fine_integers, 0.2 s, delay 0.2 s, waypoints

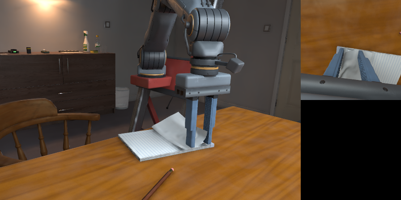R 481 645 21, 0 1 -100, 97 -23 0, 39. Camera 950 1007 264, -63 -74 -24, -77 64 3
48123,64513,2117,-24641,-19416,-51,3936

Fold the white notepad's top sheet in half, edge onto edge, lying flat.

48572,64403,2117,-24551,-19469,-8,4324
